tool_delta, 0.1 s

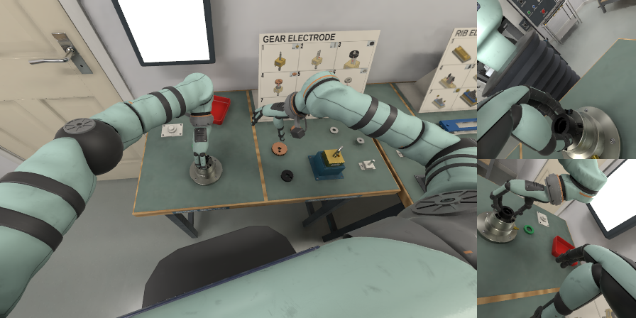R 95 453 369, -1 100 0, -79 -1 62, 81, tips 13 -10 103, 20 89 104, 6 89 105. L -103 526 310, 0 100 -4, -9 4 100, 27, tips 11 -21 104, 21 -59 105, 6 -61 105. Base. Head -17 56. Camera 1426, 1 86 51, 100 -2 0

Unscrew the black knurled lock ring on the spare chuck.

R500500500500500500500t500500500 L500501501499499461485t501482494i498512497m499511496 B500500500 E501500
